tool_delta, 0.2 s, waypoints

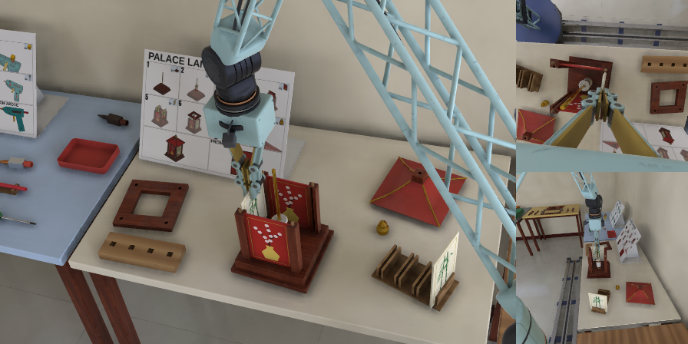R -127 1111 1097, 0 100 0, -92 0 40, 2. Base. Camera 1318, -7 70 72, 99 10 0

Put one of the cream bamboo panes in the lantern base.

R499500518499500500498 B500500500
